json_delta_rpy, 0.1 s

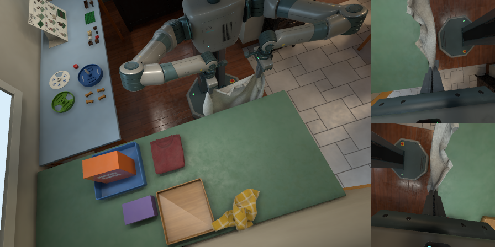R 380 -142 228, 0 0 -100, 100 0 0, 3. L 378 140 227, 0 0 -100, -100 0 0, 3. Base. Camera 974 -292 1244, -40 -4 -91, 27 95 -16

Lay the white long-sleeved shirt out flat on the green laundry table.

{"right": {"position": {"x": 4.5, "y": -0.6, "z": -9.7}, "grip": 0.00}, "left": {"position": {"x": 5.4, "y": 0.7, "z": -11.2}, "grip": 0.00}}
